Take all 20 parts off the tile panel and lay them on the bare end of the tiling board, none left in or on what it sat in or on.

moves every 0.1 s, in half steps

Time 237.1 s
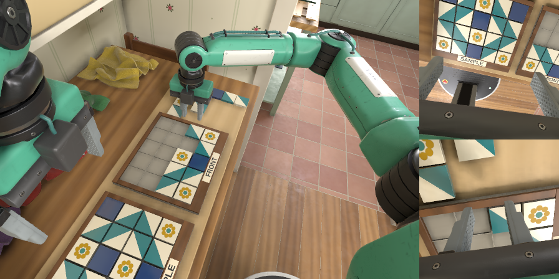C551 R498635380505600499596495472038e587582394 L462573285500600500525501597110e471558201

R475498397497494494500
R475498397498494493500
R475496397498494493500
R475498397497494494500
R476500404497494494500e428500480
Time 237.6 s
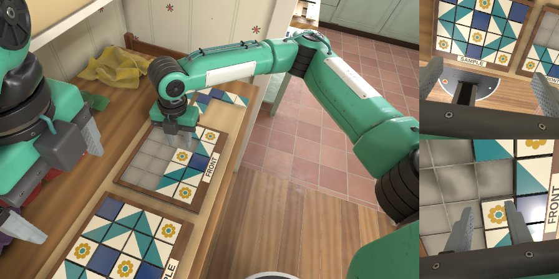C551 R490635350511599498597489478038e569583391 L462573285500600500525500597110e471558201

R479504413497494494500
R485506432499496496500
R491512455499498496500
R495510476
R498504490
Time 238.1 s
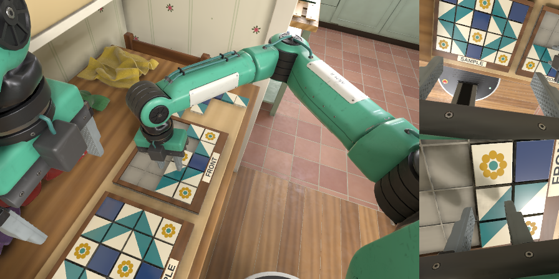C551 R486637335516599497597484481038e556583387 L462573285500600500525500597110e471558202

hold
hold
R501508496
R501518496500498500500
R503516497
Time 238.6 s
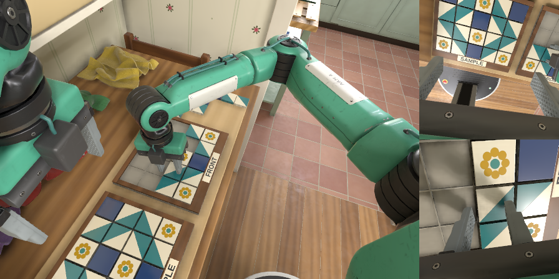C551 R486639334516599497597484482038e556584387 L463573285500600500525500597110e471558202

R503508497
R508502497
R514498494
R511492494
R506488494
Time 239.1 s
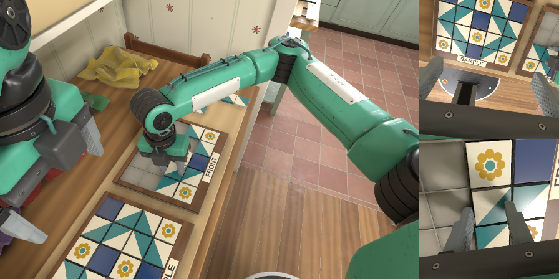C551 R488640334515599497597484482039e557585387 L462573285500600500525500597110e471558202

R506486494500500500500
R506486491
R503492489
R501498487
R501506493
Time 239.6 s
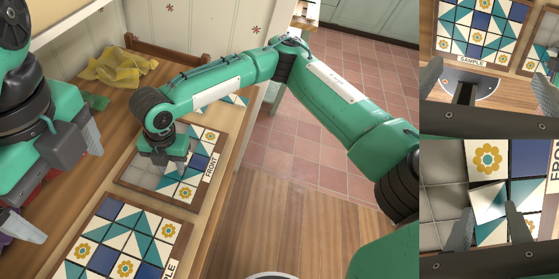C551 R487638332515599497597485481039e557584387 L462573285500600500525500597110e471558202

R500512497
R497516500
R494514503
R489506506
R483502509
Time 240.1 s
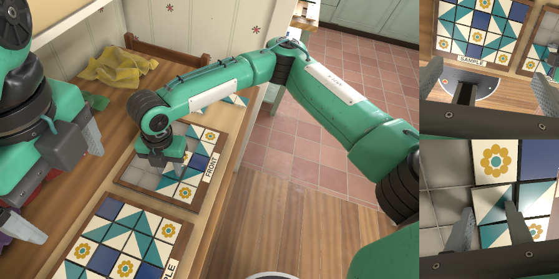C551 R485641333515599497597484482038e556586386 L463573285500600500525500597110e471558202

R480502509
R480500509
R487494504e490490496
R496486501501500504516e496486499
R504480499504508515500e521492510
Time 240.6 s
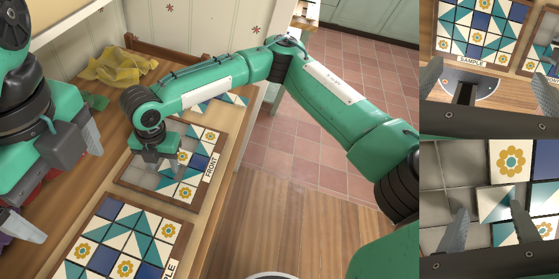C551 R482640335514599497597486481055e554584386 L462573285500600500525500597110e471558202

R511482500507514527500
R514486500509518534500
R514494500509518531500
R507494498506510520500
R503498497502504507500
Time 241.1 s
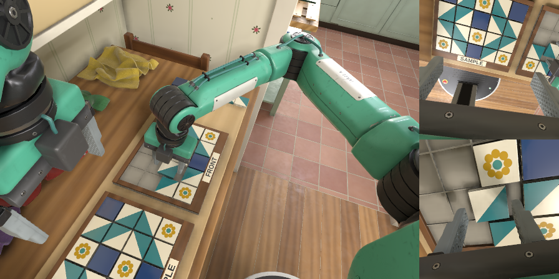C551 R485638336490599503594511468055e564583390 L463573285500600500525500597110e471557201

hold
R501498499
R501498499
R503510500
R501522501
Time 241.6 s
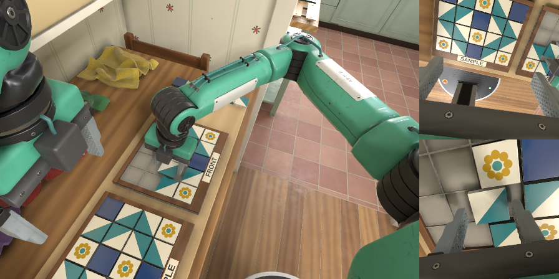C551 R485639336490599503594510468055e565584390 L463573285500600500525500597110e471557201

R501518501
hold
hold
R501496496500500500487
hold
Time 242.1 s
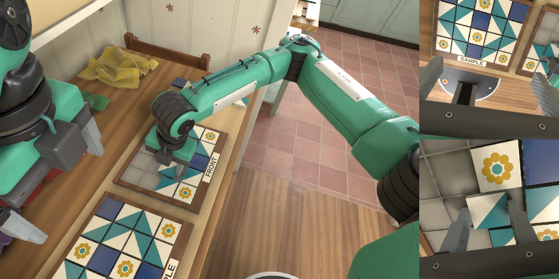C551 R485641336490600503594510468045e565585390 L463573285500600500525500597110e471557201

hold
hold
R501496499500500500496
R501486499
R503474500
R504472507
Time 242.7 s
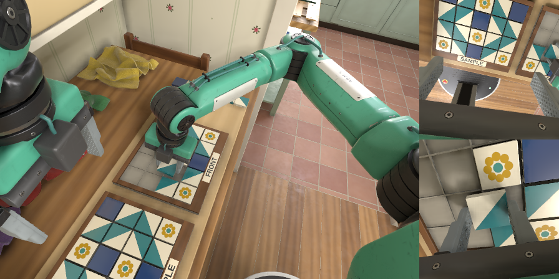C551 R485639336490600503594510468045e565584390 L462573285500600500525500597110e471557201

R507476518
R513482541500500497500
R519486563
R524492579499500496500
R528496589497500494500
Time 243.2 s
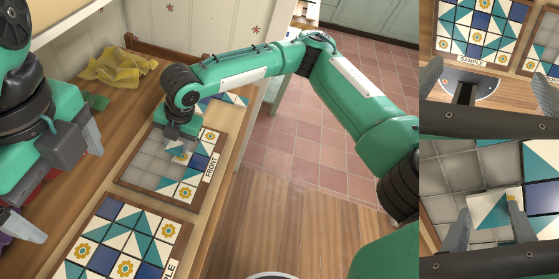C551 R489635352493600502594507468045e575583393 L463573285500600500525500597110e471557201

R530498593500500494500
R530498593500500494500
R528498592500500494500e544492506
R528498592500500494500
R525502583499500496500
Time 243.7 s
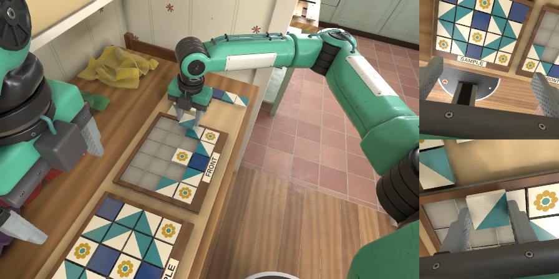C551 R496635377498600500595502468045e588582394 L462573285500600500525500597110e471558201

R524510570500500497500
R516518549500500497500
R510524530
R504526513
R503524503
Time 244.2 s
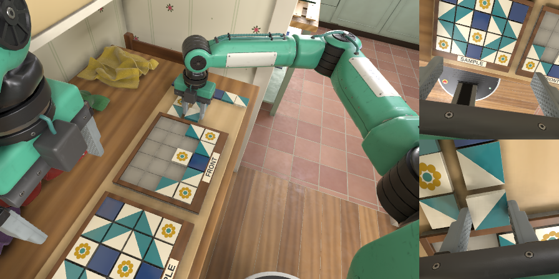C551 R499641387500600500595500468045e593583395 L462573285500600500525500597110e471558201

R503520500
R504512501
R503504500
R501500499
hold
hold
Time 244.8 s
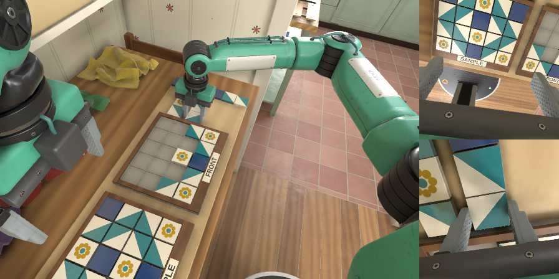C551 R499644388500600500595500468045e593583395 L463573285500600500525500597110e471558201

R500498497500500500514
R500498497500500500512
hold
hold
R501488499
R501474499
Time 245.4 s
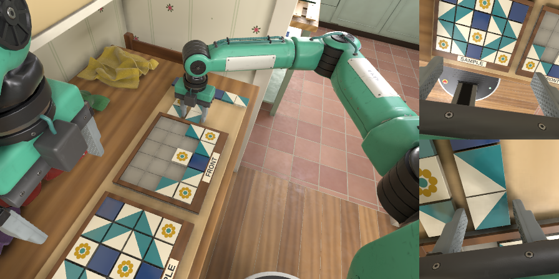C551 R499644388500600500595500468057e593583395 L462573285500600500525500597110e471558201

R501462496501496501500
R503456491500486500500
R503462486500472500500
R503474480500454500500
R504488473500436500500
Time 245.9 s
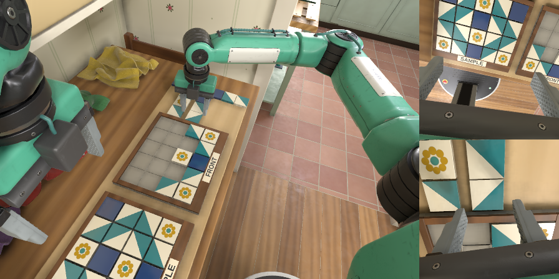C551 R500635385500600500599500488057e593582395 L462573285500600500525500597110e471558201

R504494467500424500500e493496502
R504498465500418500500e493494502
R504496465500416500500
R504498465500416500500
R504498465499416499500
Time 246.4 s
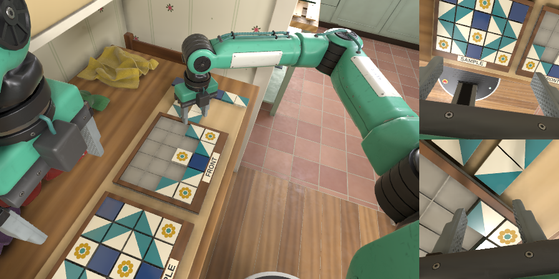C551 R500635378500600500585500553057e592581395 L462573285500600500525500597110e471558201

R505500466499422499500
R505504469499428501500
R504510476499444501500
R503514486500464500500
R501512490500480500500
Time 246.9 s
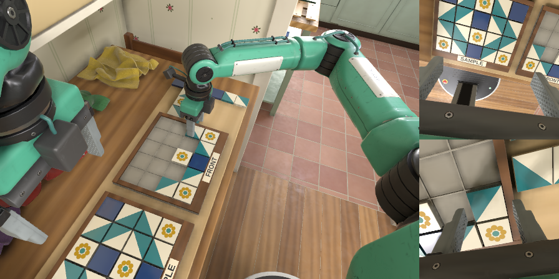C551 R501637370500600500535500594057e591582395 L463573285500600500525500597110e471558201

hold
hold
hold
R501512499
R501524499
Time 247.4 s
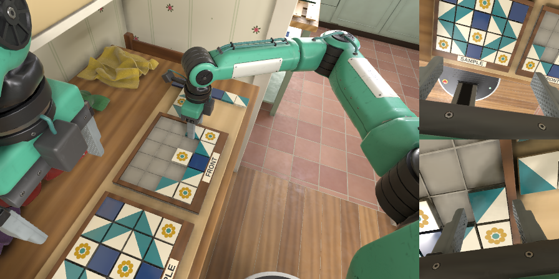C551 R501639370500600500532500595057e591583395 L463573285500600500525500597110e471558201

R501518499
hold
R501500499
R501500499500500500485
hold
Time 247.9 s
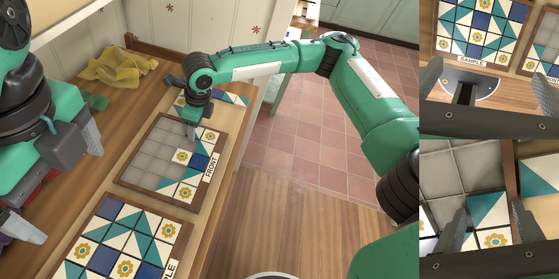C551 R501641370500600500532500595056e591583395 L463573285500600500525500597110e471558201

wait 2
R501498499
R501488499500500500495
R500476500
R497468506e493486502
R492470517e490488499
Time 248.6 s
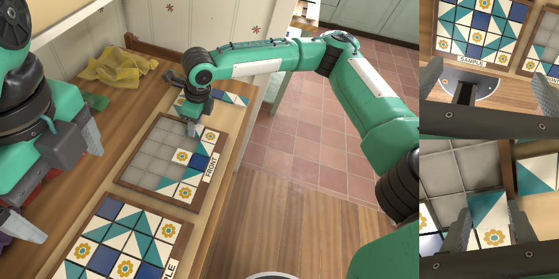C551 R501638371500600500532500595045e591582395 L462573285500600500525500597110e471558201

R482478536
R475488554
R467494571
R461496580
R462496583
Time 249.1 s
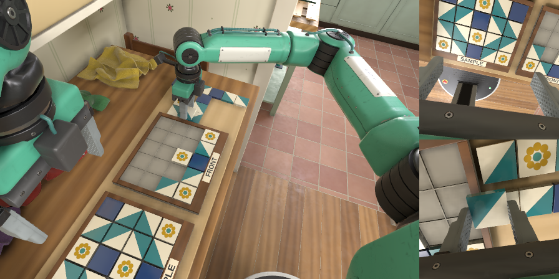C551 R494635384500600499532501595045e586582394 L462573285500600500525500597110e471558201

R462496583
R460498584
R462498583
R466504575e448496491
R471510564
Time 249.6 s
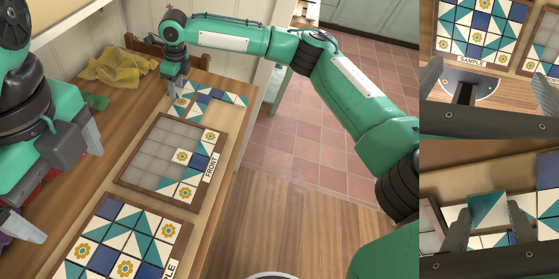C551 R482636409501600499532501595045e575582393 L462573285500600500525500597110e471558201

R478514546504500501500
R488520527
R494524511
R501524501
R507520496
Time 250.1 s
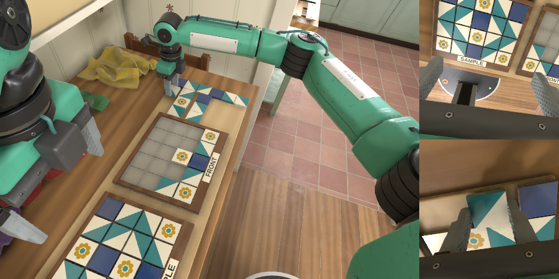C551 R479642416500600500532500595045e570584391 L462573285500600500525500597110e471558201

R508512494
R507504496
hold
hold
R501498499500500500514
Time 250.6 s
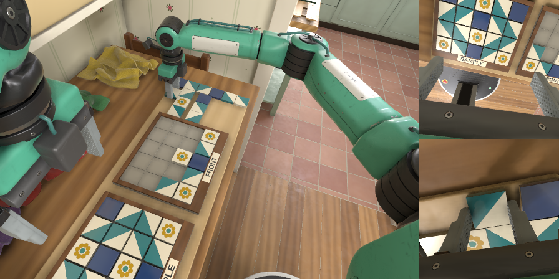C551 R480644416500600500532500595045e571584392 L462573285500600500525500597110e471558201

R501498499500500500512
hold
R501498496
R501494496
R503482497
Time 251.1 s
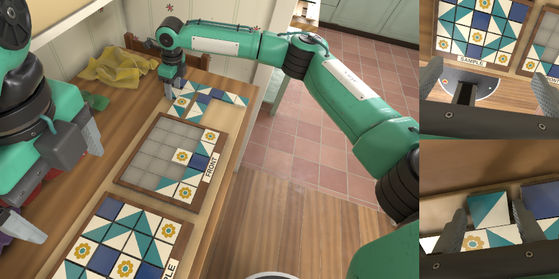C551 R480644416500600500532500595057e571584392 L462573285500600500525500597110e471558201

R501470496
R503460486
R505458472
R511468449
R515480425
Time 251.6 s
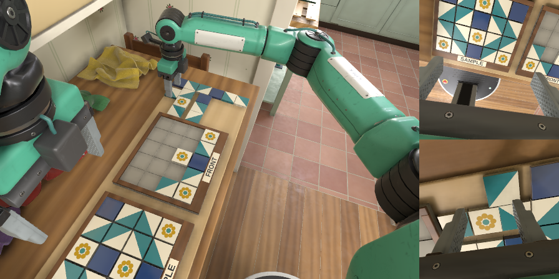C551 R481635408500600500532500595057e574582392 L462573285500600500525500597110e471558201

R520490408e520496505
R520496396e518496504
R521498389e514498503
R523498388
R523498388
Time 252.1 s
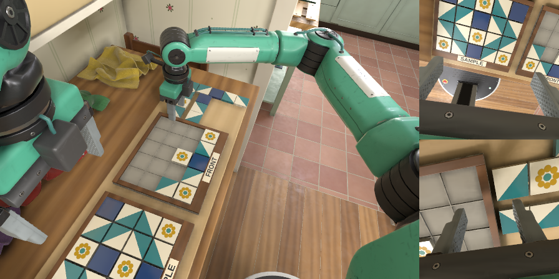C551 R487634380500600501532499595057e579581393 L462573285500600500525500597110e471558201

R521500389
R521498389
R520498391
R520502399e476496496
R517508413e474496495
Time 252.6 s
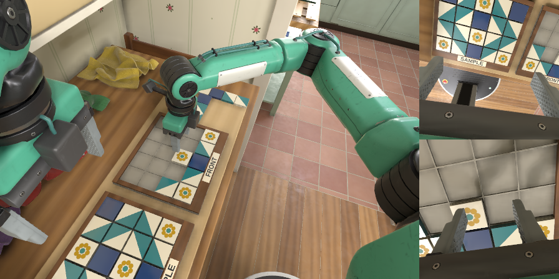C551 R492635353500600501532499595057e577582393 L462573285500600500525500597110e471558201

R512512439e482508496
R509516462e484512496
R504510482e493506499
R503502491e497502500
Re497498500
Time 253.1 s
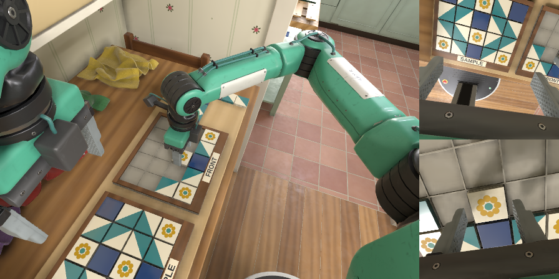C551 R493638346500600501532500595057e574583392 L462573285500600500525501597110e471558201

hold
hold
R501512499
R501524499499500499500
R501518499
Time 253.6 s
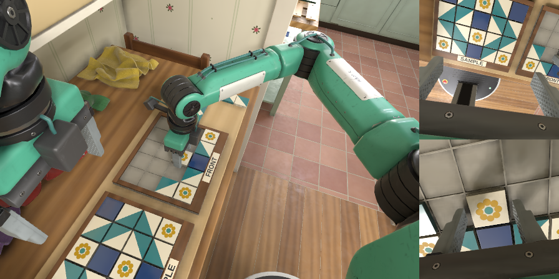C551 R493641346501600500532500595057e574584392 L462573285500600500525500597110e471558202

hold
hold
R501498496501500501485
hold
R501498499
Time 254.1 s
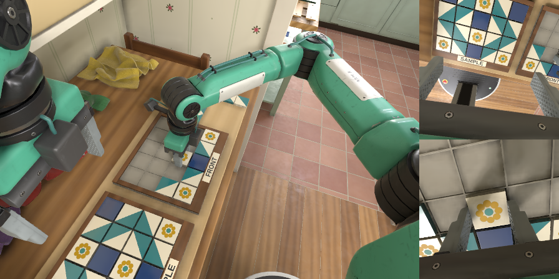C551 R493642346500600500532500595045e574584392 L462573285500600500525500597110e471558202

hold
R501496499
R501486499500500500495
R500474500
R497470509
R493472521
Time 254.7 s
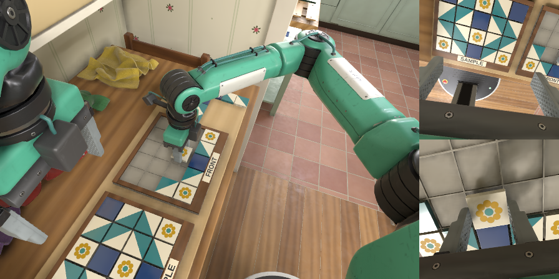C551 R493638347500600500532500595045e574583392 L462573285500600500525500597110e471558202

R485478544
R477486567
R471494584
R467498594
R466498598e493496499
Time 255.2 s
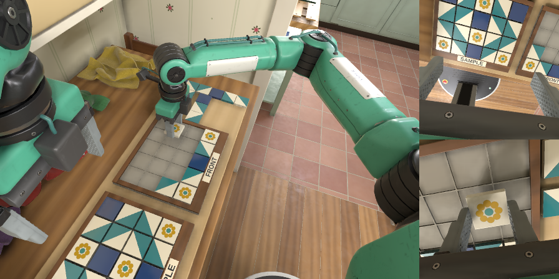C551 R486635366501600499532500595045e575583393 L462573285500600500525500597110e471558202

R466498601e486492497
R466496601
R466498598
R469504590
R474512575
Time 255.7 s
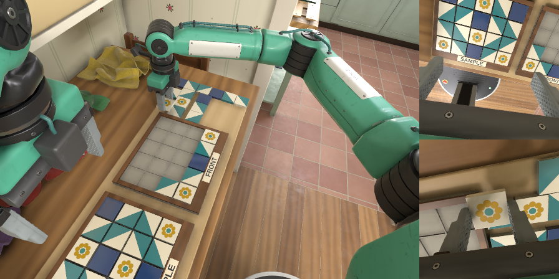C551 R476636394501600499532501595045e570582392 L462573285500600500525500597110e471558201

R481518554
R489524534
R496526513
R501526501
R507520496
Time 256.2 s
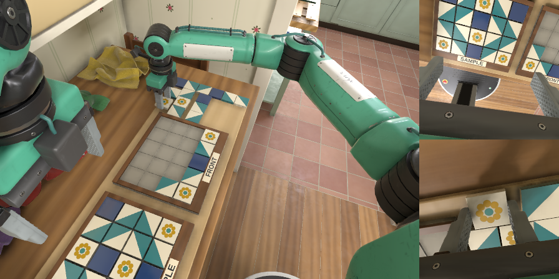C551 R474643401501600500532500595045e567584391 L462573285500600500525500597110e471558201

R508512494
R507504496
hold
hold
R503500497500500500515
R503500497500500500512
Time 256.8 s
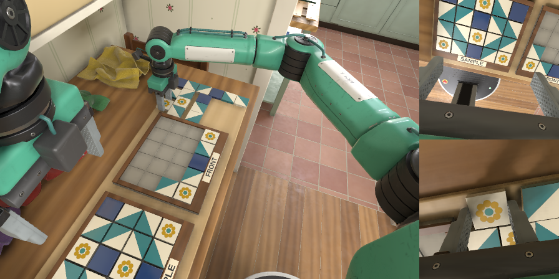C551 R475644401500600500532500595053e568585391 L462573285500600500525500597110e471558201

hold
hold
R500494497
R500482497
R501468496
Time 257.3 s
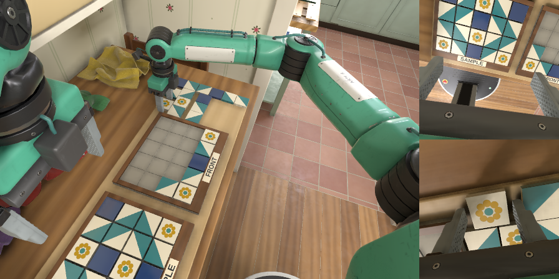C551 R475643401501600500532500595057e568585391 L462573285500600500525500597110e471558201

R503458486
R504456473
R506466450e504484501
R510480429
R513490409
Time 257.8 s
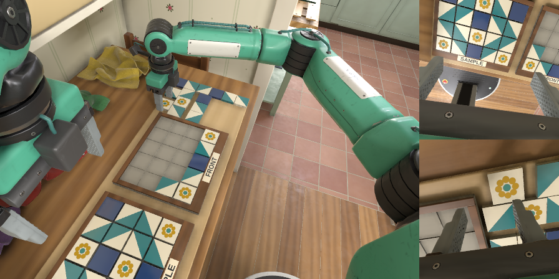C551 R476635393500600500532500595057e570581391 L462573285500600500525500597110e471558201

R514496399
R514498397
R514498394
R514498394e484500496
R516498392e480500495
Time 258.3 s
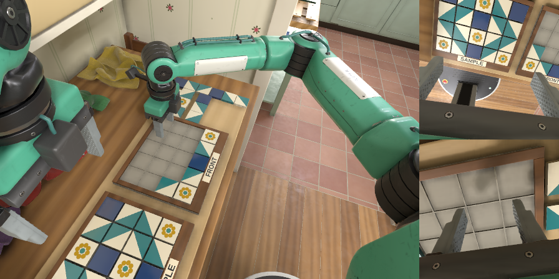C551 R479635364500600501532499595057e569582391 L462573285500600500525500597110e471558201

R514496394e472500492
R514498394e467500491
R514498394
R516498395
R514502405
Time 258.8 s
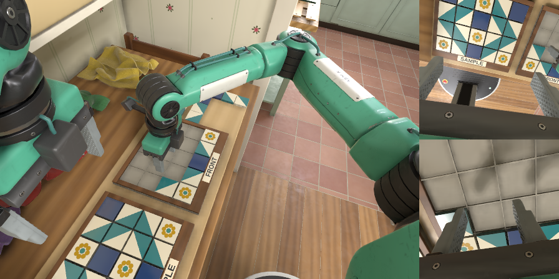C551 R483635339500600501532499595057e560582388 L462573285500600500525500597110e471558202

R512506419
R508512440
R505514463
R504510482
hold
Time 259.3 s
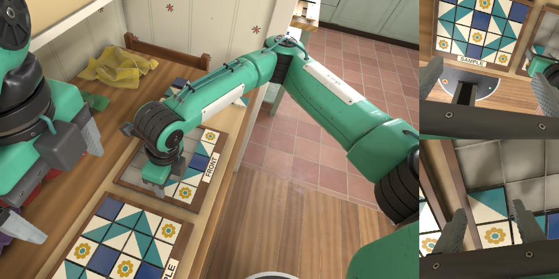C551 R485638323500600500532500595057e554584386 L462573285500600500525500597110e471558202

hold
hold
R501512499
R503524497
R503518497
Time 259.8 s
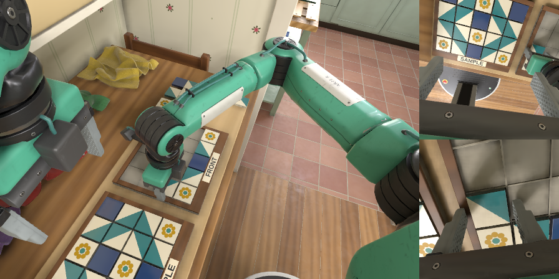C551 R485641322500600500532500595057e554586385 L462573285500600500525500597110e471558202

R501504499500500500485
hold
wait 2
R501498499
R501488499500500500495
R501476501500502500500e501488501
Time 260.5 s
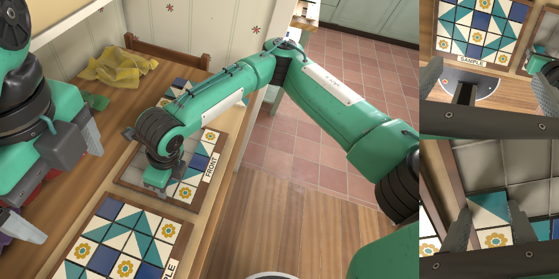C551 R485641322501600500532500595045e554586386 L462573285500600500525500597110e471558202

R504468507500506500500e509484506
R510470518500512500500e519484510
R522480541500524500500
R531488560500534500500
R539492577500544500500
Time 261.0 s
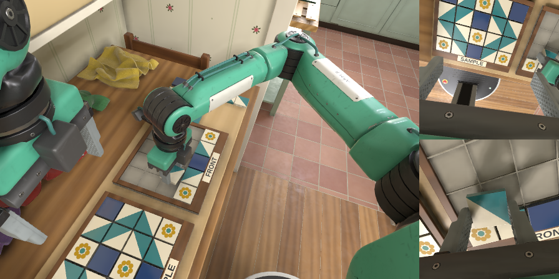C551 R489635331500600499548501588045e562582389 L462573285500600500525500597110e471558202

R542496589501550499500
R545498591501552499500
R545498591503552500500
R545498591503552500500
R544498593501552499500
